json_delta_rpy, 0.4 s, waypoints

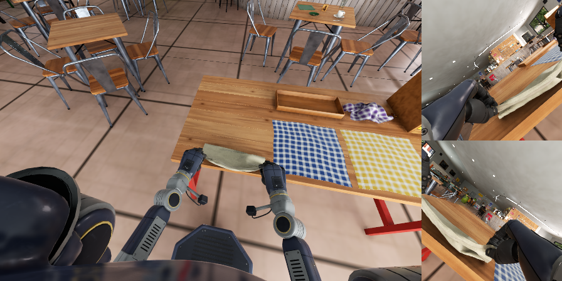R 419 -134 71, 65 14 -75, 73 15 66, 0, tips 14 40 125, 19 53 126, 4 50 127, -13 47 122, -28 49 109. L 422 114 70, 65 -14 -75, -73 16 -66, 0, tips 14 -42 125, 20 -54 127, 3 -52 126, -12 -48 120, -28 -49 109. Base. Head 12 54. Camera 102 14 661, 57 12 -81, 20 -98 0

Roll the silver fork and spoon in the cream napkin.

{"right": {"position": {"x": 1.6, "y": -0.3, "z": 6.3}, "rotation": {"roll": -0.2, "pitch": 1.1, "yaw": 0.1}, "thumb": {"thumb_x": 3.7, "thumb_y": 23.5, "thumb_z": -9.7}, "index": {"index_x": 0.2, "index_y": -14.4, "index_z": -5.4}, "middle": {"middle_x": 0.9, "middle_y": -7.1, "middle_z": -3.8}, "ring": {"ring_x": 0.0, "ring_y": 0.4, "ring_z": 0.0}, "little": {"little_x": 0.1, "little_y": 0.6, "little_z": 0.0}}, "left": {"position": {"x": 1.9, "y": -0.3, "z": 6.6}, "rotation": {"roll": 0.1, "pitch": 1.1, "yaw": -0.1}, "thumb": {"thumb_x": 3.2, "thumb_y": -22.2, "thumb_z": -9.2}, "index": {"index_x": -0.4, "index_y": 15.3, "index_z": -5.8}, "middle": {"middle_x": 0.9, "middle_y": 7.4, "middle_z": -3.7}, "ring": {"ring_x": 0.0, "ring_y": -0.3, "ring_z": 0.4}, "little": {"little_x": 0.1, "little_y": -0.2, "little_z": 0.0}}, "head": {"pan": -0.1, "tilt": 0.0}}
